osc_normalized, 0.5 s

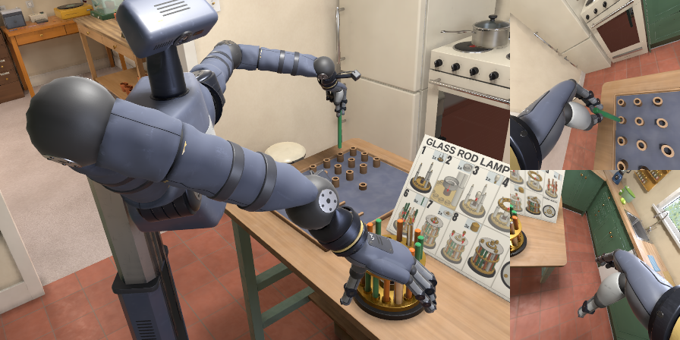R 413 -372 340, 0 0 -100, 100 0 0, 96, tips 15 -12 123, 21 106 124, 4 106 125, -13 107 122, -28 104 102. L 472 658 208, 0 0 -100, -43 -90 0, 5, tips 14 -35 125, 24 -54 126, 6 -56 125, -10 -43 56, -22 -42 51. Base. Camera 287 -917 892, -8 87 -49, 99 3 -11

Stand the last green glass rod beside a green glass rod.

[0.000, 0.000, 0.000, 0.000, 0.000, 0.000, -1.00, 0.000, 0.000, 0.000, 0.000, 0.000, 0.000, 0.000, 0.000, 0.000, 0.000, 0.000, 0.000, 0.000, 0.000, 0.000, 0.020, -0.392, 0.185, 0.001, -0.007, 0.052, 1.00, 0.001, -0.001, -0.006, 0.000, 0.000, 0.000, 0.000, 0.000, 0.000, 0.000, 0.000, 0.000, 0.000, 0.000, 0.000, 0.000, 0.000, 0.000]
